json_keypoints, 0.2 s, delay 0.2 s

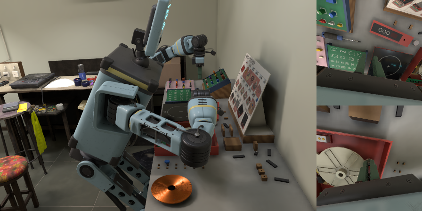R 386 -129 52, 0 0 -100, 37 -93 0, 8. L 409 383 196, 0 0 -100, -1 -100 0, 21. Base. Camera 324 -1150 673, -11 91 -39, 99 9 -7
{"right": {"points": [386.1, -128.6, 172.0, 381.1, -115.7, 52.0, 391.4, -141.4, 52.0]}, "left": {"points": [409.1, 383.4, 315.8, 408.4, 362.8, 195.9, 408.8, 403.5, 195.8]}, "base": [0.0, 0.0, 0.000]}

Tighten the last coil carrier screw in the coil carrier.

{"right": {"points": [387.0, -128.4, 171.0, 392.3, -118.9, 51.1, 382.3, -136.2, 50.9]}, "left": {"points": [409.4, 383.7, 315.4, 408.6, 363.0, 195.5, 409.0, 403.7, 195.4]}}
